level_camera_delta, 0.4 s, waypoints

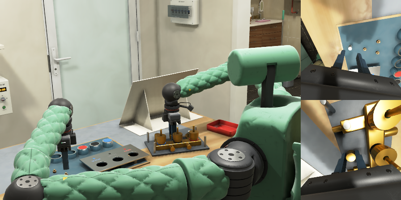R 81 702 1743, 0 100 0, 23 0 -97, 27. L -333 649 1367, 0 100 0, -23 0 97, 35. Camera 737, -1 29 96, 100 3 0

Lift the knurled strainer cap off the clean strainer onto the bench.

R500502501500500500473 L500500500
